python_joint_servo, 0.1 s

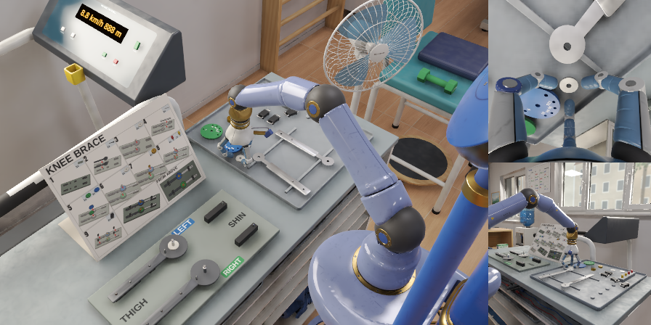R joints 17 54 12 70 -11 57 -100, 634 -101 13, 0 0 -100, -11 99 0, 40, tips 0 -28 133, 24 13 132, -25 14 132. Torso joints 538. Base. Camera -87 742 1138, 44 -53 -72, -76 -65 1
arm.servo_j([0.288, 0.939, 0.203, 1.221, -0.193, 1.000, -1.744])
arm.gripper.move(0.040)
arm.move_thumb(0.000, -0.028, 0.133)
arm.move_index(0.024, 0.013, 0.132)
arm.move_middle(-0.025, 0.014, 0.132)
torso.move(0.538)
base.move(0.000, 0.000, 0.000)

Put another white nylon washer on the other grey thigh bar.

arm.servo_j([0.286, 0.946, 0.203, 1.218, -0.194, 0.995, -1.742])
arm.move_index(0.024, 0.014, 0.132)
arm.move_middle(-0.024, 0.013, 0.132)
